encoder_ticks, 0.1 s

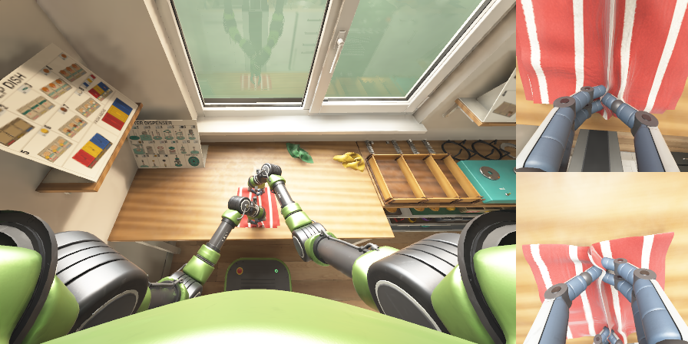R joints -20 15 69 -142 72 -78, 524 5 808, 0 -2 -100, -1 -100 2, 0, tips 0 -9 145, 12 7 146, -12 5 146. L joints -27 -9 97 -144 71 -70, 362 10 807, 0 2 -100, 0 -100 -2, 0, tips 0 8 145, 12 -3 147, -12 -3 146. Torso joints 717. Base. Head 0 58. Camera 101 0 1708, 53 0 -85, 0 -100 0
1822,2217,2836,433,2871,1164,0,0,-9,145,12,7,146,-12,5,146,1737,1940,3153,411,2861,1254,0,0,8,145,12,-3,147,-12,-3,146,717,0,0,2048,2047,2708

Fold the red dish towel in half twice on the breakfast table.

1823,2221,2810,437,2854,1150,0,0,21,127,12,-17,133,-12,-17,133,1739,1945,3129,417,2848,1240,0,0,-21,127,12,23,133,-12,19,133,717,0,0,2048,2047,2708
